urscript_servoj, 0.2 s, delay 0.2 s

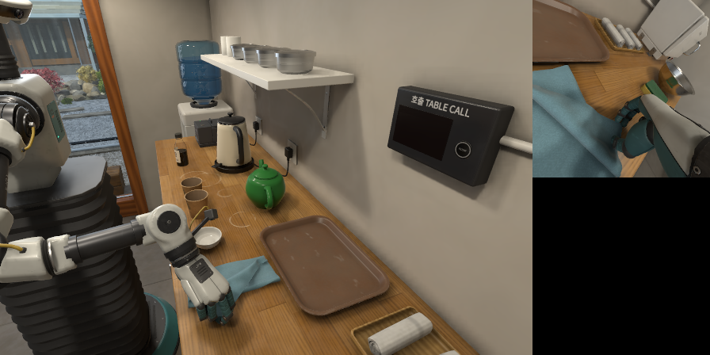R joints -6 61 102 25 -76 74, 402 -574 15, -1 1 -100, 51 -86 -1, 24, tips 15 27 124, 24 66 125, 6 65 125, -10 40 66, -21 39 59. Torso joints 358. Camera 357 -1011 555, 32 83 -46, 93 -36 -1
servoj([-0.1108, 1.0596, 1.7783, 0.4334, -1.3320, 1.2978])
rq_move(192)
set_thumb([0.015, 0.027, 0.124])
set_index([0.024, 0.066, 0.125])
set_middle([0.006, 0.065, 0.125])
set_ring([-0.010, 0.040, 0.066])
set_little([-0.021, 0.039, 0.059])
set_torso([0.358])

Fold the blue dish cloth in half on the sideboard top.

servoj([-0.1078, 1.0509, 1.7712, 0.4316, -1.3316, 1.2927])
rq_move(216)
set_thumb([0.015, 0.032, 0.124])
set_index([0.024, 0.061, 0.125])
set_middle([0.006, 0.060, 0.125])
